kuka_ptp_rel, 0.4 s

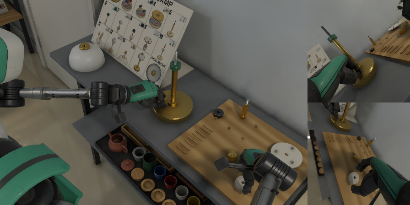R joints 105 91 -98 98 106 -54 -30, 494 -439 35, 0 -1 -100, 86 51 -1, 52, tips 15 13 124, 24 80 126, 7 81 126, -10 40 66, -21 39 60. L joints 54 20 -62 105 2 -56 50, 565 -94 21, 46 -24 -86, -76 40 -51, 0, tips 9 -54 119, 16 -58 127, 6 -44 70, -10 -42 61, -21 -40 56. Torso joints 200. Base. Camera -13 -540 770, 55 45 -71, 64 -77 1

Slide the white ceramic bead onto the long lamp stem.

R: PTP_REL {A1 -0.58, A2 -0.34, A3 -0.33, A4 -0.44, A5 0.57, A6 0.76, A7 -0.45}
R: GRIP(41.4)
R: SET_thumb({thumb_x -0.1, thumb_y 4.9, thumb_z 0.0})
R: SET_index({index_x -0.1, index_y -6.2, index_z 0.0})
R: SET_middle({middle_x 0.0, middle_y -6.1, middle_z 0.0})
L: GRIP(0.4)
